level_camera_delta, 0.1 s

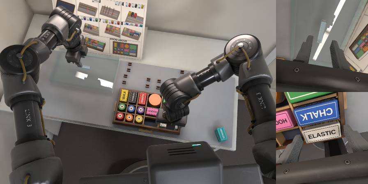R 118 1046 256, 0 100 0, 99 0 -17, 85. L -259 985 523, 0 100 0, 17 0 98, 36. Base. Camera 1113, -1 93 36, 100 1 0

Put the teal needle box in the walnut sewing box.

R500489500 B500500500
